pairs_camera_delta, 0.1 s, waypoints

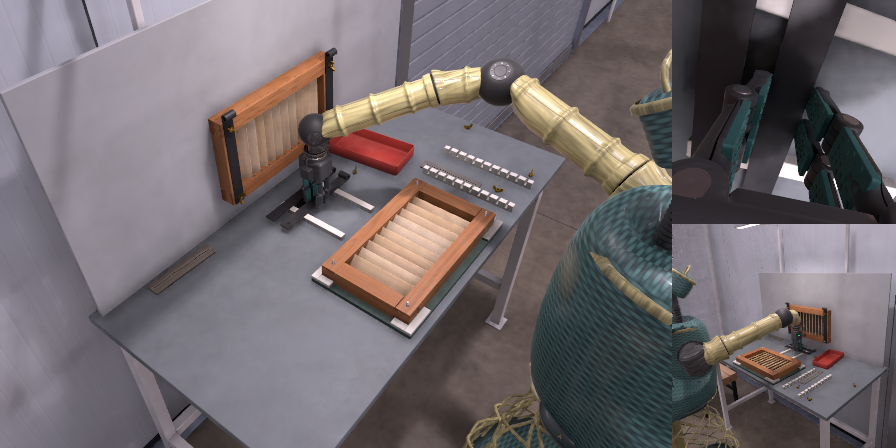R -57 -80 1689, 0 72 69, 79 42 -44, 32. Base. Camera 1127, 0 -72 -69

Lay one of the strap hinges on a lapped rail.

position x=+0 y=-13 z=-13 rotation rx=+0.0 ry=+0.5 rz=+0.4 grip=-32 | base forward=+0 left=+0 turn_left=+0.0
